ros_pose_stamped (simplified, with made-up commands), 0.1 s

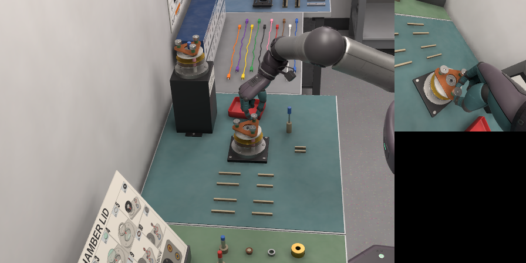R 558 -86 125, 0 0 -100, 83 56 0, 7, tips 11 31 124, 19 60 126, 7 45 69, -10 42 62, -21 41 55. Base. Camera 308 1378 1180, 23 -77 -60, -97 -23 -8
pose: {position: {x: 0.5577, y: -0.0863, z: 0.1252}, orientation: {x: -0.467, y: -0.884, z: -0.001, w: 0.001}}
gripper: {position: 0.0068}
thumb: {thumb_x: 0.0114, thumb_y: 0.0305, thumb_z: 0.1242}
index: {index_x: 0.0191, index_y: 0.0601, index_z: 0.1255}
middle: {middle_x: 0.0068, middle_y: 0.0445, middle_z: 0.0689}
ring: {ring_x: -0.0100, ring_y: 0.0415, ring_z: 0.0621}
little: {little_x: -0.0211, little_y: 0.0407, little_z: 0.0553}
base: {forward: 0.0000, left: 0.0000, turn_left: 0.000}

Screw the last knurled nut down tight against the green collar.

pose: {position: {x: 0.5572, y: -0.0864, z: 0.1255}, orientation: {x: -0.467, y: -0.884, z: 0.000, w: 0.001}}
gripper: {position: 0.0002}
thumb: {thumb_x: 0.0194, thumb_y: 0.0405, thumb_z: 0.1212}
index: {index_x: 0.0175, index_y: 0.0506, index_z: 0.1219}
middle: {middle_x: 0.0068, middle_y: 0.0445, middle_z: 0.0681}
ring: {ring_x: -0.0100, ring_y: 0.0415, ring_z: 0.0618}
little: {little_x: -0.0212, little_y: 0.0407, little_z: 0.0549}
